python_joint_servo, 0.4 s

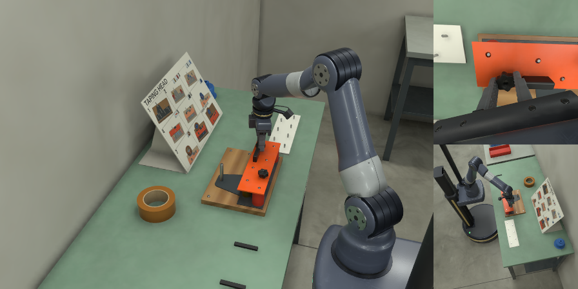R joints 42 38 79 0 63 -61, 425 -324 104, 1 0 -100, -33 94 0, 30. Torso joints 502. Base. Camera 177 914 997, 25 -77 -58, -95 -31 -1
arm.servo_j([0.729, 0.656, 1.376, 0.008, 1.103, -1.066])
arm.gripper.move(0.030)
torso.move(0.502)
base.move(0.000, 0.000, 0.000)

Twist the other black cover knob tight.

arm.servo_j([0.733, 0.657, 1.375, 0.012, 1.101, -0.255])
arm.gripper.move(0.000)
